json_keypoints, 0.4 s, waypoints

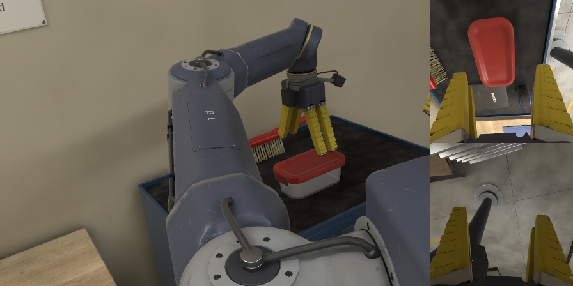R 429 -124 1255, 0 0 -100, 16 -99 0, 110. L 762 88 1083, 1 0 -100, -88 -48 -1, 110. Camera -229 235 1541, 92 6 -39, 0 -99 -14
{"right": {"points": [429.0, -123.7, 1375.1, 418.8, -59.3, 1255.2, 439.2, -187.9, 1255.0]}, "left": {"points": [759.7, 87.7, 1202.6, 704.4, 56.5, 1081.8, 818.6, 118.8, 1083.5]}}

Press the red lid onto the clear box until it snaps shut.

{"right": {"points": [429.1, -123.6, 1375.1, 418.9, -59.3, 1255.1, 439.2, -187.8, 1255.0]}, "left": {"points": [732.9, 94.1, 1230.8, 676.7, 62.7, 1110.5, 790.9, 125.2, 1111.2]}}
